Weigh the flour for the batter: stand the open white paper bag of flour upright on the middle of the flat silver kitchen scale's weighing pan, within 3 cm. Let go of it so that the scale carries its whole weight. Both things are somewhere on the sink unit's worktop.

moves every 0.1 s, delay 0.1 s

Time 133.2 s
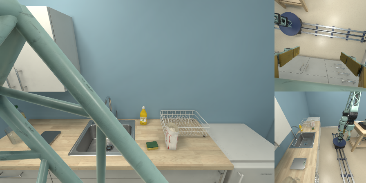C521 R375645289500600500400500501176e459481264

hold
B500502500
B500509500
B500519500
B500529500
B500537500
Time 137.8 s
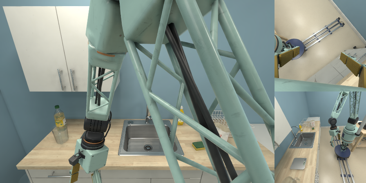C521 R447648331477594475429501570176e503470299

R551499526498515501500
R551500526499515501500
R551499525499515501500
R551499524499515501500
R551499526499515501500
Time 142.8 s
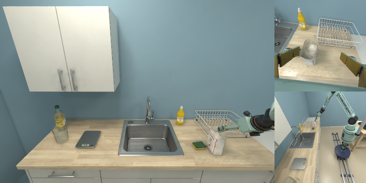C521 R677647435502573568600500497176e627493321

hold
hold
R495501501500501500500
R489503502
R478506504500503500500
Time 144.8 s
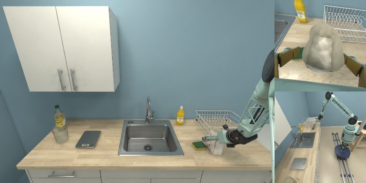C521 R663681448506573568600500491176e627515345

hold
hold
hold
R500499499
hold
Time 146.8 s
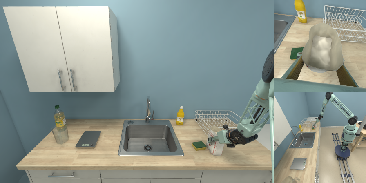C521 R663681447506573568600500491069e627515344

R500497500
R500493500
R500484500500500500490
R500472500
R500462499
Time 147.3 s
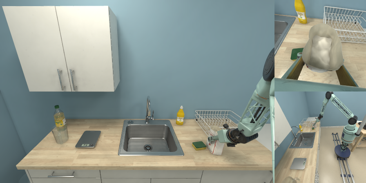C521 R663678447506573568600500490067e626513343

R499457498
R499463498
R500473498
R500486499
R500493500500500500504
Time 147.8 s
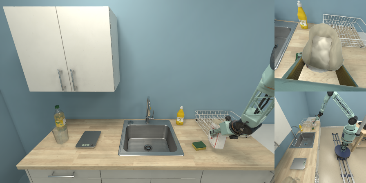C521 R663663447507573568600500490064e621502336

hold
R500496498
hold
hold
hold
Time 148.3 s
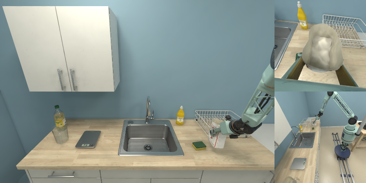C521 R663662447507573568600500490065e621502336

R494495499
R487493501500498500500
R475489503499496500500
R464487504499495500500
R453486505499494500500
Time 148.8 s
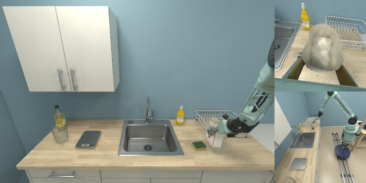C521 R654660449504573568600500495065e616499336

R447486507500492500500
R444487508500491501500
R443489508500491501500
R444489508500491501500
R444490508500491501500
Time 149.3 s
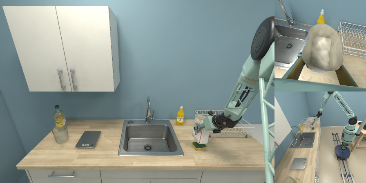C521 R628656453496573568600499507064e605495338

R444492508499491502500
R443493508500491502500
R443494508500491501500
R444494507500491501500
R444494507500491501500
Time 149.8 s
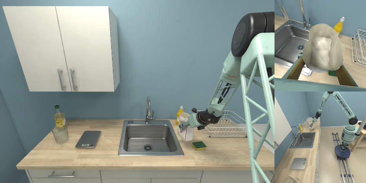C521 R599654459486573566598499521064e591493341

R444494507500491501500
R444494508500492501500
R444495508500492501500
R444496507500492501500
R444496507500492501500
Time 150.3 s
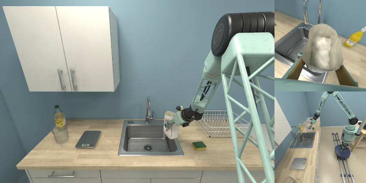C521 R569653464477574563594500535064e577493344

R445496507500492501500
R445496507501492501500
R445497507501492501500
R444497506500492501500
R445497506500493501500
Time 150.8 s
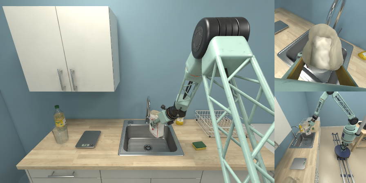C521 R540653468468574560588500547064e564495349

R445497506500493501500
R445497506501493500500
R445496506501493500500
R444497506500494501500
R444497506500494501500
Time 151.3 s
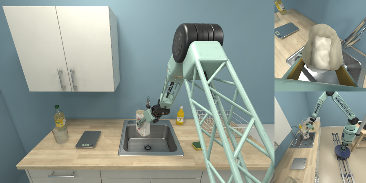C521 R511654473461574555582500557064e549498352

R445498505501494501500
R445497505501494501500
R445498505501494501500
R445499505500494501500
R445498505501495501500
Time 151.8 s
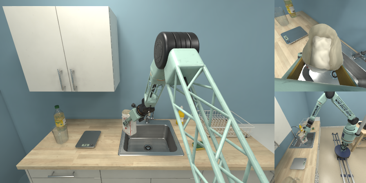C521 R481655476456574551575500566064e534503356

R445497505501495501500
R445499505501495500500
R445499505501495501500
R445498503501496501500
R444498503501496501500
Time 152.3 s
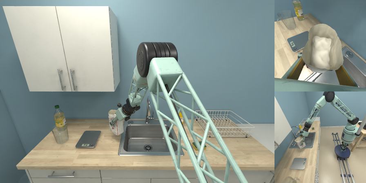C521 R452657479451574546569500572064e519511359

R444498503501496501500
R444499503501496501500
R445499503501496501500
R445499503501496501500
R445500503501497501500
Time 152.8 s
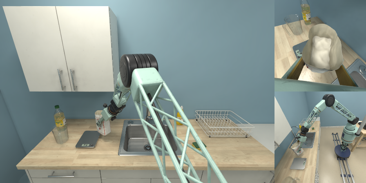C521 R422659481448574542563500577064e503521360

R445501503501497501500
R448501503502497501500
R453503502
R465509501501498502500
R477515501
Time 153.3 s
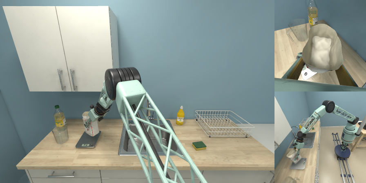C521 R395663482446574539559500581064e488533362

R489520502
R495521501
R500517500
R502511500
R503505499
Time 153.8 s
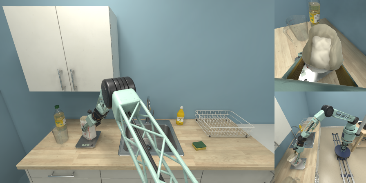C521 R389675483444573540558501581064e483544365

R503503498
R502500499500500499500
hold
hold
hold
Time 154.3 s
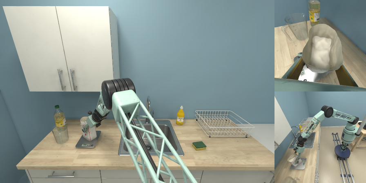C521 R390676483444573540558500581064e483545366

hold
R500502499500500500540
R500502499500500500540
R500502499500500499540
R501501499500500499540
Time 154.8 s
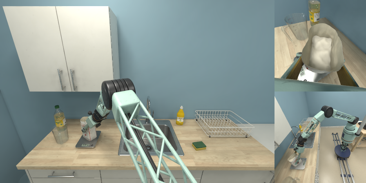C521 R390677483444573540558500581083e482546366

R500501500500500500540
R501501500500500500540
R500500500500500500528
hold
R500500500
